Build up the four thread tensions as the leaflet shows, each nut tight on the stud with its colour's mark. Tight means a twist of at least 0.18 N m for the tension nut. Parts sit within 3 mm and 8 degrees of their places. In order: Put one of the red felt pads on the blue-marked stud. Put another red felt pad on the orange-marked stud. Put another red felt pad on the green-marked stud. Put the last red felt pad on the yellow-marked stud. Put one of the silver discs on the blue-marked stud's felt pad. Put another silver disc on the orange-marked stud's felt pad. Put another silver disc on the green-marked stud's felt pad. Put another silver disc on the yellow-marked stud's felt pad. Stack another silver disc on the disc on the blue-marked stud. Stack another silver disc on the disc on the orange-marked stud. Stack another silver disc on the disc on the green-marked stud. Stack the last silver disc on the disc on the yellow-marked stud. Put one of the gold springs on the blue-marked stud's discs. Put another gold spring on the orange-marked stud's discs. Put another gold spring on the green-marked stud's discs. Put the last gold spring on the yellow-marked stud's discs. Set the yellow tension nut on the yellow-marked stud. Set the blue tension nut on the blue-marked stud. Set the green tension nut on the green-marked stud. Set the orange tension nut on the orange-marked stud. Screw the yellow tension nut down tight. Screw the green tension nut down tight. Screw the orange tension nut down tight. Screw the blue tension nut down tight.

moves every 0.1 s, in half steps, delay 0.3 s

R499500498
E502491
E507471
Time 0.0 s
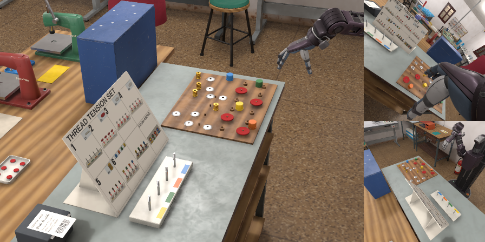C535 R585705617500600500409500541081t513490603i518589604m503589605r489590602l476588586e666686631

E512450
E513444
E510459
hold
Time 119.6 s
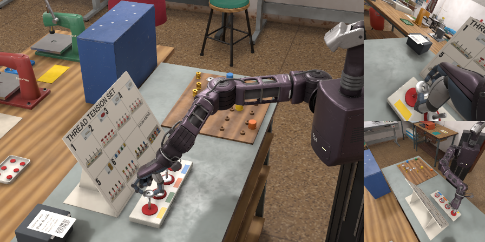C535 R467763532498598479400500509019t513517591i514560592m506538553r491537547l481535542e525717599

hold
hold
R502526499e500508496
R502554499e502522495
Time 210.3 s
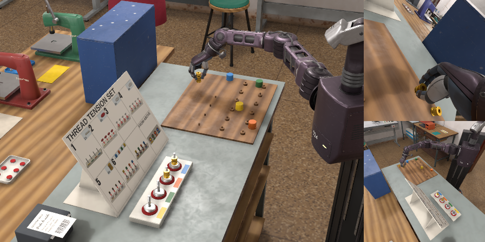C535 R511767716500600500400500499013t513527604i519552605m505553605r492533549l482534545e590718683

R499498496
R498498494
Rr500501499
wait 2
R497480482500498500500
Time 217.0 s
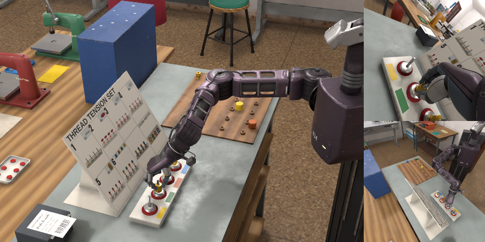C535 R474768549500600500402500483014t513527604i519552605m505554605r492536547l482535543e525718615

R502498499i500507501m500506500r500499503l500499502
Rr500498506l500499505
Rr500499504l500499504
Ri501500500l500500502
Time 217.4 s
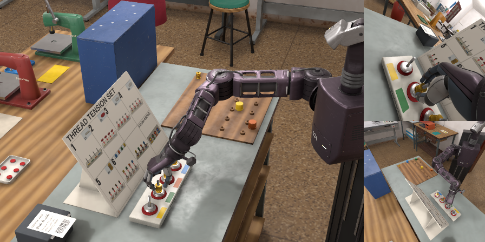C535 R474768549500600500402500483028t513520604i519560605m505561605r492536549l482534544e525718615

Rt500499501r500500502l500500501
Rl500500501
Rr500500502l501499502
R502494499l501500501
R502472499r500500501l500500501
R503448503
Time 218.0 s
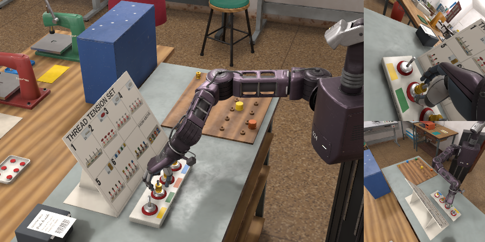C535 R474768549500600500402500483033t513516605i520562605m505562605r492534554l482533548e525718615

R508438531500504500500
R515440563500510500500e513424555
R519460591500514500500e523416573
R524478607502516499500e530448585
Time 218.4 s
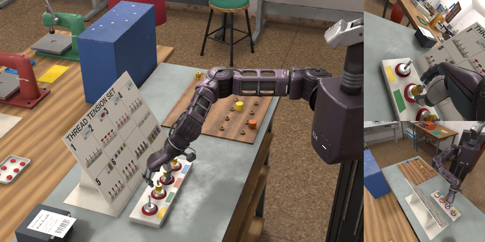C535 R474761550500600500401500483034t513516605i520562605m505562605r492534556l482533550e525714618

R525494611502516499500e534482590
R523498611502518499500e540486588
R523502611499520498500e544488583
R523502611499520498500e551492583
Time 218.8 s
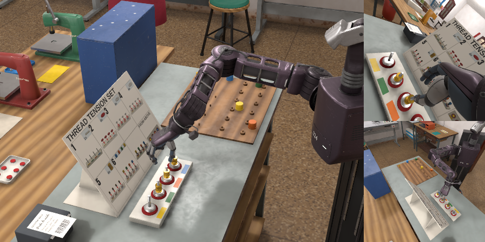C535 R478754567499600500400499492034t513516605i520562605m505562605r492534556l482533550e529703631

R525502611502520499500
R526502612502520499500
R522502610502520499500
R523502611502522499500
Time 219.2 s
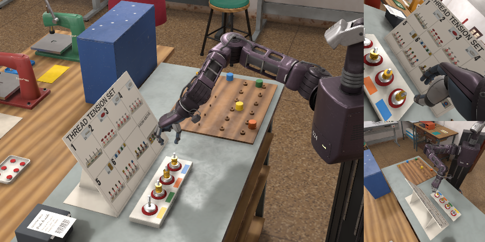C535 R482754591500600499400500505034t513516605i520562605m505562605r492534556l482533550e538700649

R522502610502522499500
R524502609500522500500
R523500611500522500500
R523500611502522499500
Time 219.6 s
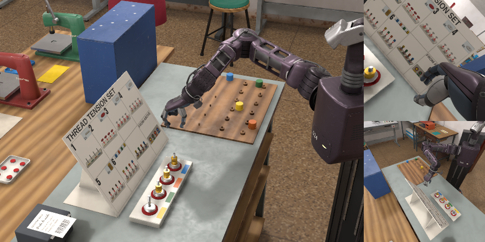C535 R488755618500600500403500522034t513516605i520562605m505562605r492534556l482533550e555706668

R522502610502522499500
R522502610500522500500
R523502611500522500500
R523502611502522499500
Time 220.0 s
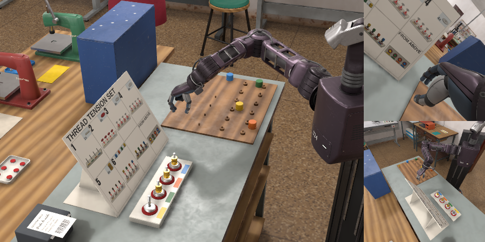C535 R492755639500600500407500536034t513516605i520562605m505562605r492534556l482533550e566710675

R523502611502522499500
R522502610502520499500
R522502610502520499500
R522502610503522501500e532518504
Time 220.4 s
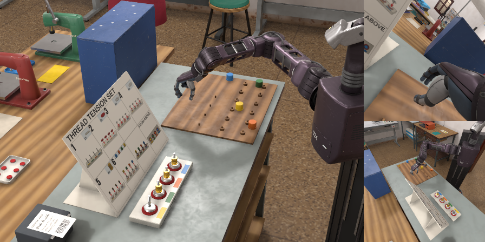C535 R497756663500600499414500550034t513516605i520562605m505562605r492534556l482533550e579716681

R522502608501520502500e523518504
R521502610500520500500e516510502
R522502610502520499500e509504501
R522502608502520499500
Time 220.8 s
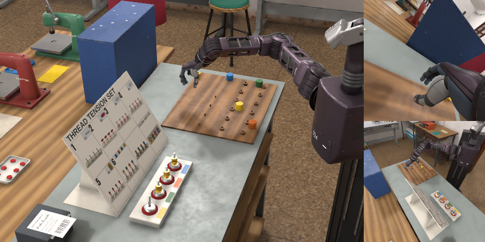C535 R502757690500600500424500565034t513516605i520562605m505562605r492534556l482533550e588720683

R522504608503518501500
R520506608503516501500
R519510600503516501500
R516518588502514499500
